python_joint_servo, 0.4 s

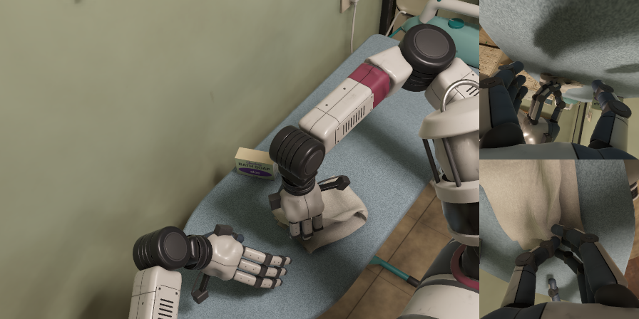R joints 138 18 85 105 -70 -87 -62, 536 -5 919, 0 0 -100, -85 53 0, 0, tips 0 -7 146, 23 -3 145, 0 10 149, -23 -4 145. L joints 114 50 103 103 -52 -76 -130, 564 98 926, -25 -66 -71, 97 -13 -22, 110, tips 0 65 145, 23 -63 147, 0 -63 147, -23 -62 147. Torso joints 68. Camera 191 434 1796, 49 -43 -76, -75 -65 -11
right.servo_j([2.416, 0.311, 1.483, 1.824, -1.224, -1.515, -1.091])
right.gripper.move(0.000)
right.move_thumb(0.000, -0.007, 0.146)
right.move_index(0.023, -0.003, 0.145)
right.move_middle(0.000, 0.010, 0.149)
right.move_ring(-0.023, -0.004, 0.145)
left.servo_j([1.988, 0.867, 1.795, 1.804, -0.911, -1.322, -2.276])
left.gripper.move(0.110)
left.move_thumb(0.000, 0.065, 0.145)
left.move_index(0.023, -0.063, 0.147)
left.move_middle(0.000, -0.063, 0.147)
left.move_ring(-0.023, -0.062, 0.147)
torso.move(0.068)

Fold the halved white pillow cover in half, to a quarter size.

right.servo_j([2.417, 0.313, 1.482, 1.821, -1.224, -1.516, -1.089])
right.move_thumb(0.000, 0.004, 0.140)
right.move_middle(0.000, 0.000, 0.145)
left.servo_j([1.989, 0.867, 1.796, 1.804, -0.910, -1.323, -2.275])
left.gripper.move(0.111)
left.move_index(0.023, -0.063, 0.146)
left.move_ring(-0.023, -0.063, 0.147)
